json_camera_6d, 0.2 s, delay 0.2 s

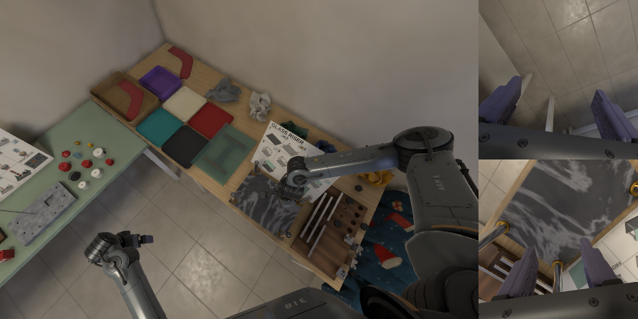R 179 177 809, 0 38 93, -27 -89 36, 57. L -420 348 747, 0 38 92, -96 27 -11, 94. Base. Head -17 68. Camera 1027, 0 -38 -92
{"right": {"position": [0.179, 0.177, 0.809], "rotation": [-0.963, 0.249, -0.100, -0.269, -0.892, 0.363], "gripper": 0.057}, "left": {"position": [-0.420, 0.348, 0.747], "rotation": [0.296, 0.883, -0.365, -0.955, 0.274, -0.112], "gripper": 0.094}, "base": [0.000, 0.000, 0.000], "head": [-0.301, 1.179]}

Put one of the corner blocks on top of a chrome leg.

{"right": {"position": [0.262, 0.265, 0.800], "rotation": [-1.000, -0.021, 0.008, 0.023, -0.926, 0.377], "gripper": 0.059}, "left": {"position": [-0.420, 0.348, 0.747], "rotation": [0.296, 0.883, -0.364, -0.955, 0.274, -0.113], "gripper": 0.094}, "base": [0.000, 0.000, 0.000], "head": [-0.300, 1.179]}
